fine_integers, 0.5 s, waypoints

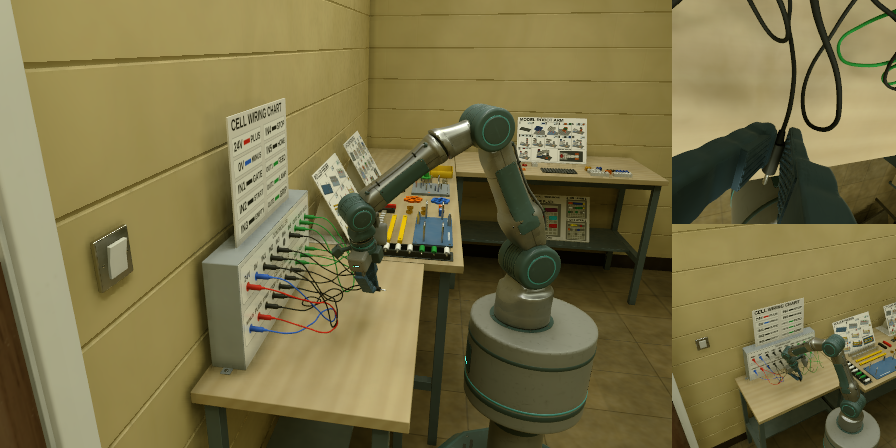R 430 175 99, -9 -33 -94, -8 -94 34, 9. Base. Camera 125 1365 716, 30 -89 -34, -95 -32 0
42990,17453,9857,27959,-1341,-1062,893,0,0,0

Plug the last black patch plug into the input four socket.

42231,16223,16569,27110,-10778,-2290,489,-4,2,0
